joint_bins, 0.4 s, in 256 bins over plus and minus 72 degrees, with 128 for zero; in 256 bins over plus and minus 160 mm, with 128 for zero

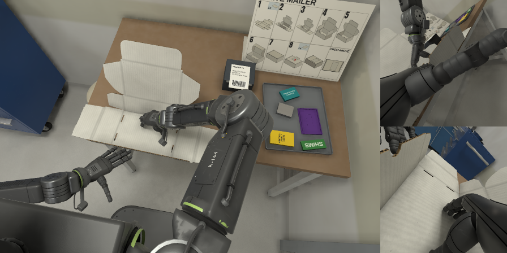R joints 88 19 -139 90 58 -2 29, 466 -20 813, 2 3 -100, 30 95 3, 81, tips 13 -8 103, 18 87 105, 3 87 106, -11 87 102, -24 85 87. L joints -1 52 -64 133 163 45 -129, 278 74 824, 18 -14 -97, -77 60 -23, 81, tips 103 -1 26, 22 -120 82, 4 -129 86, -14 -119 85, -35 -104 70. Torso joints 782. Base. Camera 124 -215 1652, 41 6 -91, 17 -98 1

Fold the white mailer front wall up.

128 128 128 128 128 128 128 214 128 128 128 128 128 128 128 128 128 128 128 128 128 128 128 199 124 61 119 127 143 178 255 128 128 128 128 128 128 128 128 128 125 128 129 131 129 130 128 128 128 128
